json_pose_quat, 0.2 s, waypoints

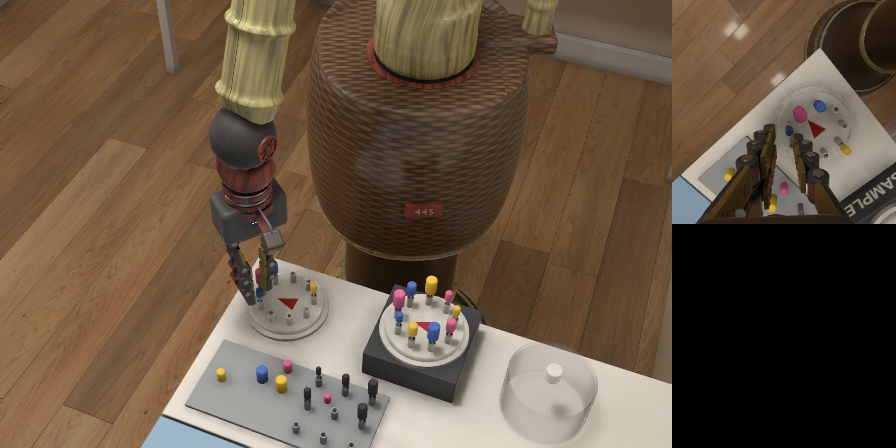R 368 -263 85, 0 0 -100, -46 89 0, 19. Camera 1174 -181 1058, -69 3 -73, 3 100 1
{"arm": {"position": [0.368, -0.263, 0.085], "rotation": [0.001, -0.235, 0.972, 0.000], "gripper": 0.019}}

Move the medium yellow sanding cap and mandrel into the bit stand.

{"arm": {"position": [0.401, -0.277, 0.090], "rotation": [0.001, -0.290, 0.957, 0.001], "gripper": 0.022}}
